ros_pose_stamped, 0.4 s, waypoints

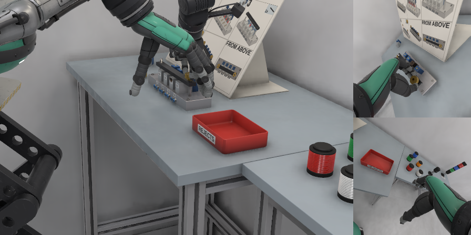R 410 -170 187, 0 0 -100, 99 17 0, 96, tips 15 -12 123, 21 106 124, 4 106 125, -13 107 122, -28 104 102. L 462 256 89, 0 0 -100, 17 -98 0, 20, tips 15 -29 124, 23 -65 125, 6 -65 125, -10 -43 56, -22 -42 51. Camera 410 -1021 466, 1 93 -36, 100 -1 2
right_pose: {position: {x: 0.4101, y: -0.1700, z: 0.1868}, orientation: {x: -0.644, y: -0.765, z: -0.001, w: 0.000}}
right_gripper: {position: 0.0960}
right_thumb: {thumb_x: 0.0149, thumb_y: -0.0120, thumb_z: 0.1231}
right_index: {index_x: 0.0211, index_y: 0.1056, index_z: 0.1242}
right_middle: {middle_x: 0.0040, middle_y: 0.1063, middle_z: 0.1253}
right_ring: {ring_x: -0.0125, ring_y: 0.1067, ring_z: 0.1216}
right_little: {little_x: -0.0282, little_y: 0.1044, little_z: 0.1022}
left_pose: {position: {x: 0.4617, y: 0.2561, z: 0.0891}, orientation: {x: 0.996, y: 0.088, z: 0.002, w: 0.001}}
left_gripper: {position: 0.0202}
left_thumb: {thumb_x: 0.0146, thumb_y: -0.0295, thumb_z: 0.1239}
left_index: {index_x: 0.0231, index_y: -0.0646, index_z: 0.1253}
left_middle: {middle_x: 0.0058, middle_y: -0.0648, middle_z: 0.1250}
left_ring: {ring_x: -0.0105, ring_y: -0.0433, ring_z: 0.0558}
left_little: {little_x: -0.0219, little_y: -0.0417, little_z: 0.0509}

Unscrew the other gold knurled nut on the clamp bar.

right_pose: {position: {x: 0.4099, y: -0.1696, z: 0.1871}, orientation: {x: -0.644, y: -0.765, z: -0.001, w: 0.000}}
left_pose: {position: {x: 0.4612, y: 0.2558, z: 0.0907}, orientation: {x: 0.996, y: 0.088, z: 0.000, w: 0.002}}
left_gripper: {position: 0.0209}
left_thumb: {thumb_x: 0.0147, thumb_y: -0.0282, thumb_z: 0.1239}
left_index: {index_x: 0.0232, index_y: -0.0656, index_z: 0.1253}
left_middle: {middle_x: 0.0058, middle_y: -0.0658, middle_z: 0.1250}
left_ring: {ring_x: -0.0102, ring_y: -0.0429, ring_z: 0.0557}
left_little: {little_x: -0.0214, little_y: -0.0414, little_z: 0.0512}
